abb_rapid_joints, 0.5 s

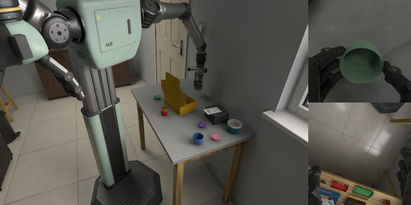R joints -4 132 15 109 -82 42 30, 411 -438 606, 0 0 -100, 0 100 0, 126, tips 0 -75 145, 23 74 147, 0 74 147, -23 74 147. L joints 45 91 -116 69 -20 21 13, 150 747 106, 0 0 -100, -36 93 0, 66, tips 0 45 145, 23 -31 147, 0 -39 147, -23 -31 147. Torso joints 907. Base. Camera 770 -519 788, -56 64 -53, 77 64 -3
T_ROB_R: MoveAbsJ [-4.3,131.7,15.1,109.4,-81.9,41.9,29.9], vmax, fine, tool0;
T_ROB_R: g_MoveTo 126.1;
T_ROB_R: Set_thumb [0.0,-75.3,145.1];
T_ROB_R: Set_index [23.0,73.6,146.7];
T_ROB_R: Set_middle [0.0,73.6,146.7];
T_ROB_R: Set_ring [-23.0,73.6,146.7];
T_ROB_L: MoveAbsJ [45.2,91.5,-116.3,69.2,-20.3,20.6,12.8], vmax, fine, tool0;
T_ROB_L: g_MoveTo 66.0;
T_ROB_L: Set_thumb [0.0,44.8,145.1];
T_ROB_L: Set_index [23.0,-31.4,146.7];
T_ROB_L: Set_middle [0.0,-38.9,146.6];
T_ROB_L: Set_ring [-23.0,-31.2,146.7];
Set_torso [906.9];
Set_base [0.0,0.0,0.0];

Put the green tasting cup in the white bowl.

T_ROB_R: MoveAbsJ [-4.4,131.8,15.2,109.3,-81.8,41.9,29.9], vmax, fine, tool0;
T_ROB_L: MoveAbsJ [49.5,96.2,-106.2,78.2,-34.6,13.7,5.8], vmax, fine, tool0;
T_ROB_L: g_MoveTo 51.4;
T_ROB_L: Set_thumb [0.0,23.8,142.1];
T_ROB_L: Set_index [23.0,-19.5,143.9];
T_ROB_L: Set_middle [0.0,-28.3,145.6];
T_ROB_L: Set_ring [-23.0,-19.7,144.5];
